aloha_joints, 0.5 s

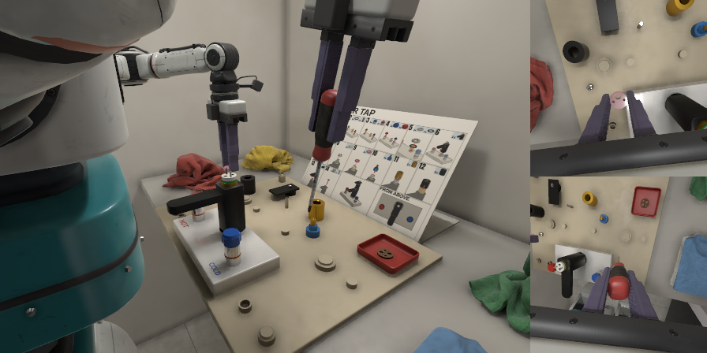R joints 115 42 -90 109 -62 88 -111, 395 -112 302, 0 21 -98, 0 -98 -21, 29. L joints 87 57 -84 118 90 -93 61, 400 240 147, 0 -1 -100, 0 -100 1, 30. Torso joints 352. Base. Camera 117 -397 382, 49 79 -36, 85 -53 -2
[1.511, 1.001, -1.468, 2.058, 1.565, -1.625, 1.057, 0.23, 2.007, 0.733, -1.578, 1.898, -1.089, 1.535, -1.942, 0.22, 0.352, 0.000, 0.000, 0.000]

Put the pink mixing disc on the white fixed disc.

[1.611, 0.909, -1.389, 2.084, 1.699, -1.739, 1.191, 0.18, 1.996, 0.738, -1.585, 1.910, -1.101, 1.521, -1.941, 0.00, 0.359, 0.000, 0.000, 0.000]
